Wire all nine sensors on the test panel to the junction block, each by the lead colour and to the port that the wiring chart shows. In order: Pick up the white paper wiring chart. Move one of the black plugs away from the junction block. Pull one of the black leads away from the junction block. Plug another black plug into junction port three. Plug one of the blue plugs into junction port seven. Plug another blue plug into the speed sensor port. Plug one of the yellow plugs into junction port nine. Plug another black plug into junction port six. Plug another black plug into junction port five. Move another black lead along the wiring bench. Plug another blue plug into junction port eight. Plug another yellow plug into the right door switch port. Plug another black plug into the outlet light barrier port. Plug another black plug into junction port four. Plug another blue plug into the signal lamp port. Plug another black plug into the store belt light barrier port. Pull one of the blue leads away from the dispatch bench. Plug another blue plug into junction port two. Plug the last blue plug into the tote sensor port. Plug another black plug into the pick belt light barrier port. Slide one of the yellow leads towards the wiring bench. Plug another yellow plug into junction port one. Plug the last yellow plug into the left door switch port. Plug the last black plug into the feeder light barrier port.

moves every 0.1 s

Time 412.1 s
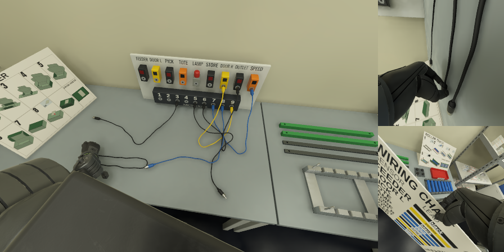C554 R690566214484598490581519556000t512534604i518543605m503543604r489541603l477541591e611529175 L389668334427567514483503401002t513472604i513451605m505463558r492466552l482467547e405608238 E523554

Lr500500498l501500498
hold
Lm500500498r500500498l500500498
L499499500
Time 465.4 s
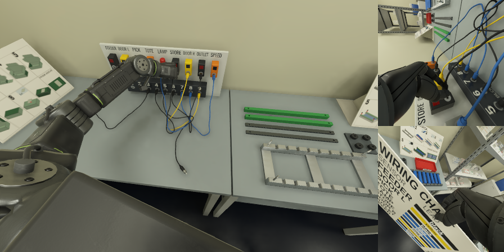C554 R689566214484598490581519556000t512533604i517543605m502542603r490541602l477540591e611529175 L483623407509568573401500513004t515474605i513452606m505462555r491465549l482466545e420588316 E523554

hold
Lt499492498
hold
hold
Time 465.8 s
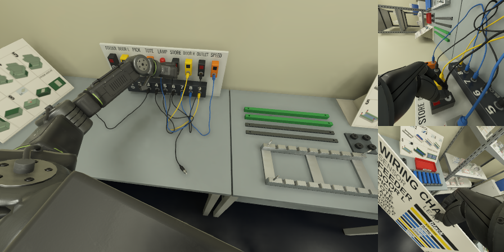C554 R689566214484598490581519556000t512533604i517543605m502542603r490541602l477540591e611529175 L483622407509568573401500513004t514474605i513452606m505462555r491465549l482466545e420588316 E523554

hold
hold
hold
hold
L498503502499501500500
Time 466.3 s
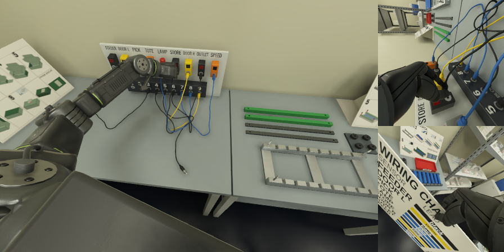C554 R689566214484598490581519556000t512533604i517543605m502542603r490541602l477540591e611529175 L483622407509568573401500513004t514474605i513452606m505462555r491465549l482466545e420588316 E523554

L499506505498503500500
L500508508497504500500
L501509508496504500500
L501506508497503500500
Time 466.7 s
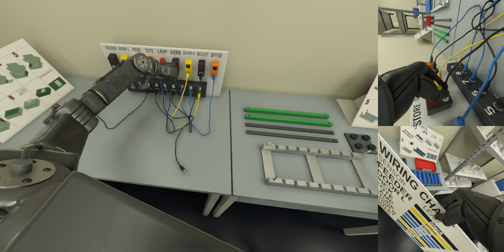C554 R689566214484598490581519556000t512533604i517543605m502542603r490541602l477540591e611529175 L484625410512570570401500517004t513474605i513452606m505462555r491465549l482466545e424588318 E523554

L501504506498502500500
L500501505t499492497i502508497m500501501
L499500505
L499500505
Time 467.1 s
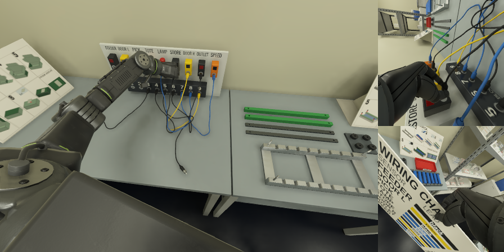C554 R689566214484598490581519556000t512533604i517543605m502542603r490541602l477540591e611529174 L484626412513571569402500519003t512474604i514452606m505463556r491465549l482466545e428588320 E523554

L499500506
L499500506
L499500505
L499500503
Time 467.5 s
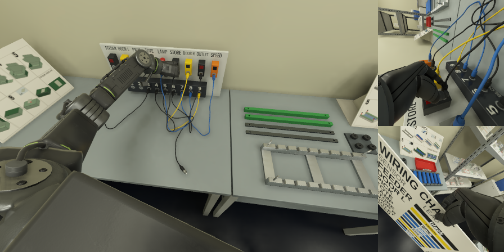C554 R689566214484598490581519556000t512533604i517543605m502542603r490541602l477540591e611529174 L484626414513572569402500519003t512474604i514452606m505463556r491465549l482466545e430588321 E523554

Lt501491498i501509497m500500499
Lt501489498i501510497r500500499l500500499
Lt501488497i501512496m500499498
Lt500487496i501513495r500499498l500499499
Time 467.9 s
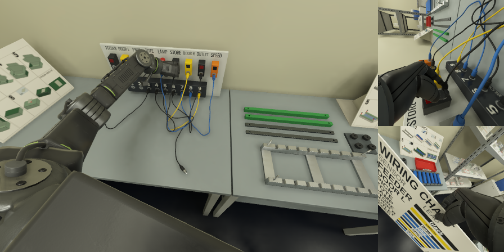C554 R689566214484598490581519556000t512533604i517543605m502542603r490541602l477540591e611529175 L485626414513572569402500519003t513473605i514452606m505463555r491465549l482466544e431587322 E523554

Lt500486495i501515494m500499498l500499499
Lt501477491i504523489m500500499
Lt503468484i507532481
L499499503t503467483i507533480
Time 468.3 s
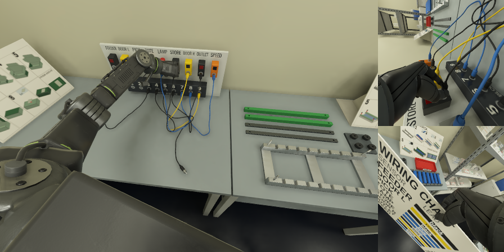C554 R689566214484598490581519556000t512533604i517543605m502542603r490541602l477540591e611529175 L485626414513572569402500519002t513472604i513453606m505462553r491464547l481465543e431587322 E523554

L498500505
L498500508
L498500511
L498500511
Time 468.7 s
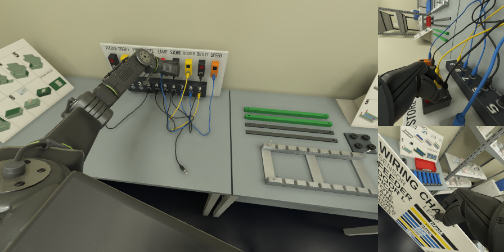C554 R689566214484598490581519556000t512533604i517543605m502542603r490541602l477540591e611529176 L485627416513572568402500519001t514471604i514452606m505462553r491464547l481465543e434587324 E523554

hold
hold
hold
hold
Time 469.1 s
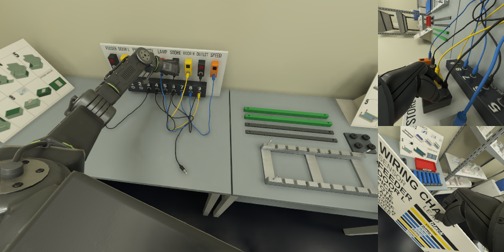C554 R689566214484598490581519556000t512533604i517543605m502542603r490541602l477540591e611529176 L485626417513572568402500519001t514471604i514452606m505462553r491464547l481465543e435586324 E523554

L498501502
L498500499
L499500496
L499500494
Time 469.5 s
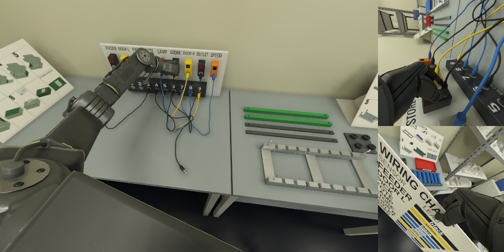C554 R689566214484598490581519556000t512533604i517543605m502542603r490541602l477540591e611529175 L484626416513571569402500519001t513471604i514452606m505462553r491464547l481465543e433587323 E523554

L499499494
Lt503472486i506531482m500500499
L499499495t504470485i507533480
Lt504469484i507534479
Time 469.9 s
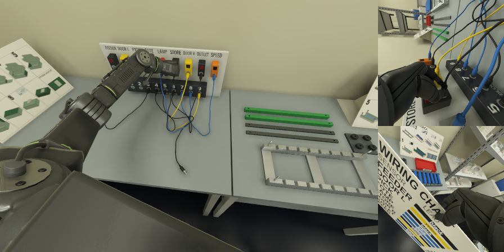C555 R689565213484598490581519556000t512533604i517543605m502542603r490541602l477540591e611529174 L485627415513571569402500518001t511472604i513452606m505462552r491464547l481465543e432587321 E523554

Lt505469484
hold
L499499498t502483494i503519492
L499499501t501500500i499500500
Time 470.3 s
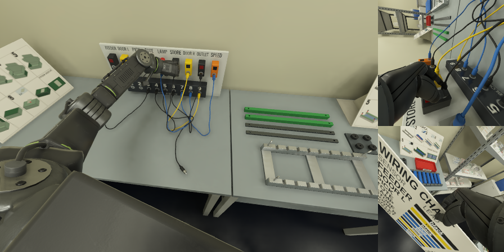C555 R689565213484598490581519556000t512533604i517543605m502542603r490541602l477540591e611529174 L485627415513571569402500518001t511472604i514452606m505462552r491464547l481465543e432587321 E523554

L500498502t500501500i499499500
L500499502t499501500i498499500
Lt499501499i499499499
Lt500502499i500498499
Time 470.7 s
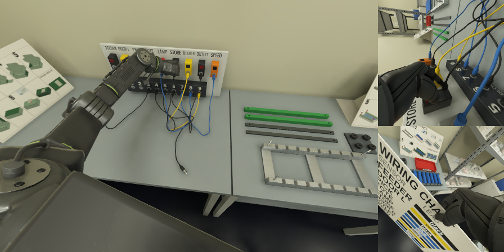C554 R689566214484598490581519556000t512533604i517544605m502542603r490541602l477540591e611529175 L485626416513571569402500518006t511475604i513450606m505462552r491464547l481465543e434587323 E523554

Lt500507500i499490499m500502503r500502502l501501502
Lt501508500i499491499m500501506r500502503l500501502
L498494496t501504501i500494500m500501504r500502504l500502504
L497486492t501500500i500499500m500500503r500501505l500501503
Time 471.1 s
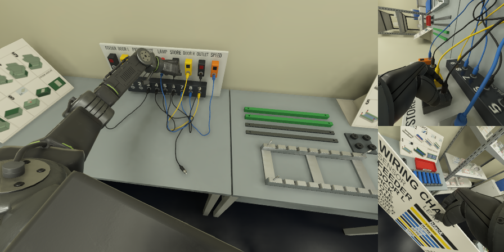C554 R689566214484598490581519556000t512533604i517543605m502542603r490541602l477540591e611529174 L485626416513571569402500518016t512482604i512442605m505464557r491466550l481466545e433587322 E523554

L491481487m500500505
L481481484501498500500t500498500r500499503l501500501
L466488483502496499500r500500502l501500501
L450495483503494499500l500500501e454497477
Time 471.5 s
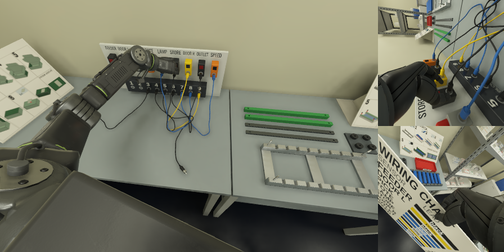C554 R689566214484598490581519556000t512533604i517543605m502542603r490541602l477540591e611529174 L480620412511571570401500516014t512479604i513442605m505464561r491466554l482467548e423586319 E523554

L437502484503493499500r500500501l500500501e452495473
L431505484503492499500l500500501
L430506484503492499500
L430507484504492500500l500500501
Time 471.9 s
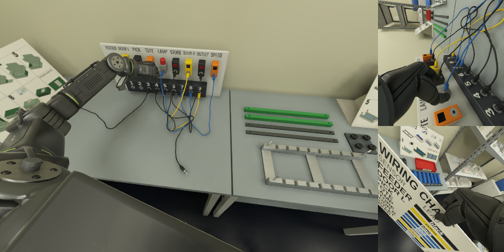C554 R690565214484598490581519556000t512533604i517543605m502542603r490541602l477540591e611529175 L459621407506568573400501507014t512479604i513442605m505464562r492466555l482467549e407584309 E523554

L430507484504491500500
L430507484504491500500
L430507485504491500500l501500501
L430507485504491501500
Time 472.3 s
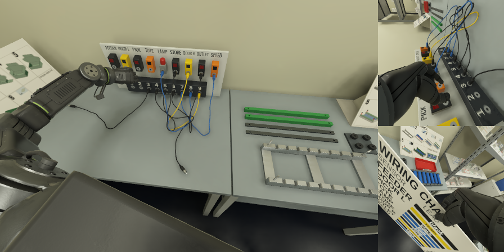C554 R690565214484598490581519556000t512533604i517543605m502542603r490541602l477540591e611529175 L435624402498564577400501497014t512479604i513442605m505464562r491466556l482467550e396581299 E523554

L430507485504491501500e480491474
L430507484504491501500
L430507484504491501500
L430507484504491501500
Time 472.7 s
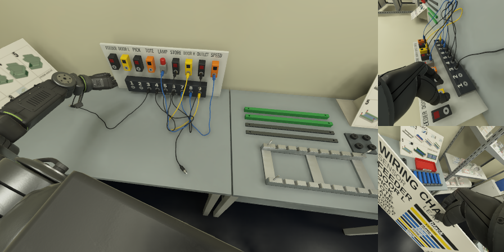C554 R690565214484598490581519556000t512533604i517543605m502542603r490541602l477540591e612530175 L411626397490560579401500487014t512479604i513442605m505464562r492466556l482467550e390580290 E523554

L436507486503492501500
L447506488502493501500
L464505491
L480503495501497500500
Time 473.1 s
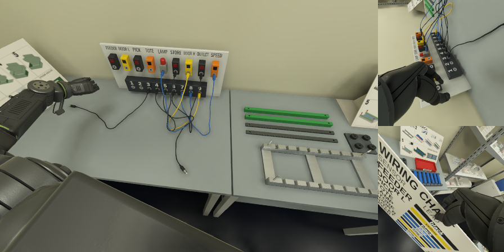C554 R690565214484598490581519556000t512533604i517543605m502542603r490541602l477540591e612530175 L392627393483558580402500480014t512479604i513442605m505464562r492466556l482467550e389583285 E523554

hold
hold
hold
hold
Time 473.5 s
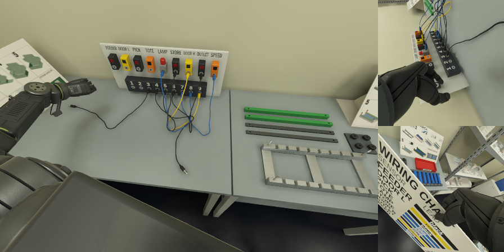C554 R690565214484598490581519556000t512533604i517543605m502542603r490541602l477540591e612530175 L390628393483558580402500478014t512479604i513442605m505464562r492466556l482467550e389583284 E523554

hold
E502499
E516494
Rt501530483m502494497r500497498 E543486
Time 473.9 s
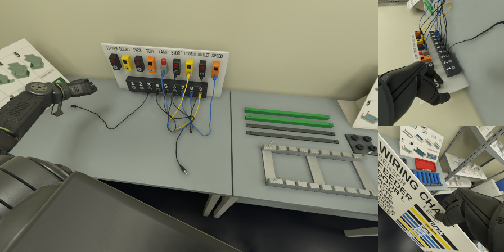C554 R690565213484598490581519555000t512533604i517543605m502542603r490541602l477540591e611530174 L391628393483558580402500479014t512479604i513442605m505464562r492466556l482467550e389583285 E523554

E577475
Rm501495498r500497499 E610465
Rm500497499r500498499 E633458
E645454
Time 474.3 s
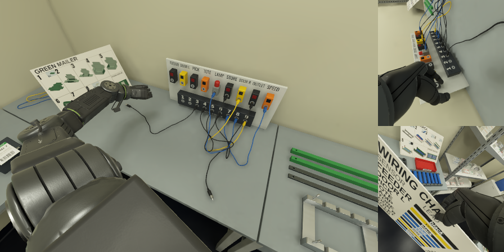C547 R667568138481598497596519519000t512534604i517544605m504543604r489541602l477541591e580532134 L463630421516558580402500519014t512479604i513442605m505464562r492466556l482467550e419586323 E546547

E644454
E630459
E603467
E567479
